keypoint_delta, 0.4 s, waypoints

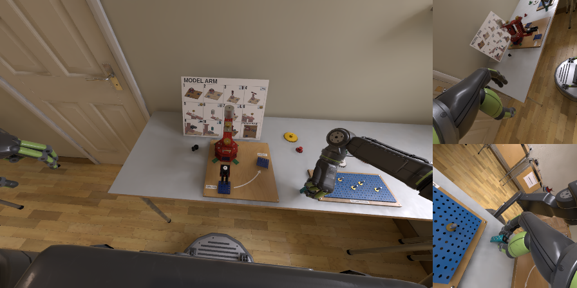R 366 555 226, -25 97 5, -18 0 -98, 12, tips 15 31 124, 23 58 126, 6 59 125, -10 42 56, -22 42 51. L -448 315 169, 0 100 0, -71 0 -70, 61, tips 15 -9 125, 24 -85 125, 7 -84 125, -10 -40 66, -22 -40 59. Base. Head 5 50. Camera 1395, 0 77 64, 100 0 0

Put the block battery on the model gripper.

R489457499499500490501500515t503517494i499490497m500494497r500500501l501499501 L500500500t500500500r500500499l500500499 B500500500 E499500
